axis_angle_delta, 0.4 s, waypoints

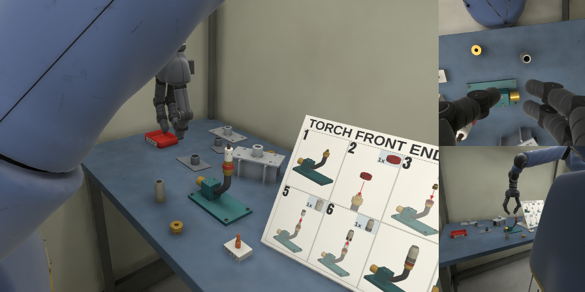R 485 179 218, 0 0 -100, 0 100 0, 30, tips 0 -26 176, 15 26 178, -15 25 178. Camera 212 -502 495, 46 79 -41, 87 -49 2

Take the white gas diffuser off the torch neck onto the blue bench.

position: 8.9 -8.2 0.3; rotation: -0.94 0.18 -0.30 0.3; gripper: 3.2; thumb: 0.0 -0.1 0.0; index: 0.0 0.0 0.0; middle: 0.0 0.1 0.0
